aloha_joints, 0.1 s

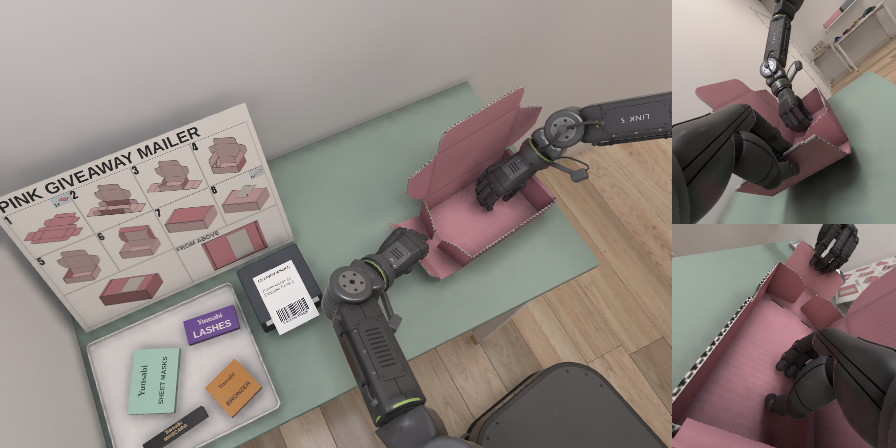R joints 82 17 -123 59 -31 35 108, 572 -39 796, -4 3 -100, 20 98 2, 28, tips 12 19 104, 18 60 105, 3 60 104, -10 61 102, -23 62 92. L joints 52 42 -62 60 136 -65 -94, 562 186 865, 6 -49 -87, -12 86 -50, 0, tips 12 -28 104, 18 -37 103, 4 -40 103, -12 -41 103, -23 -43 92. Torso joints 728. Base. Camera 372 501 1738, 34 -24 -91, -58 -81 0
[0.908, 0.740, -1.090, 1.051, 2.382, -1.138, -1.645, 0.00, 0.012, -0.028, 0.104, 0.018, -0.037, 0.103, 0.004, -0.040, 0.103, -0.012, -0.041, 0.103, -0.023, -0.043, 0.092, 1.424, 0.301, -2.143, 1.023, -0.540, 0.607, 1.888, 0.35, 0.012, 0.019, 0.104, 0.018, 0.060, 0.105, 0.003, 0.060, 0.104, -0.010, 0.061, 0.102, -0.023, 0.062, 0.092, 0.728, 0.000, 0.000, 0.000]

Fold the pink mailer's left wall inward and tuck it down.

[0.900, 0.744, -1.069, 1.087, 2.401, -1.119, -1.629, 0.00, 0.017, -0.055, 0.092, 0.016, -0.026, 0.097, 0.004, -0.036, 0.101, -0.009, -0.035, 0.100, -0.023, -0.041, 0.091, 1.405, 0.296, -2.137, 1.002, -0.538, 0.612, 1.873, 0.33, 0.011, 0.021, 0.104, 0.018, 0.061, 0.105, 0.003, 0.061, 0.106, -0.010, 0.061, 0.102, -0.023, 0.062, 0.092, 0.728, 0.000, 0.000, 0.000]
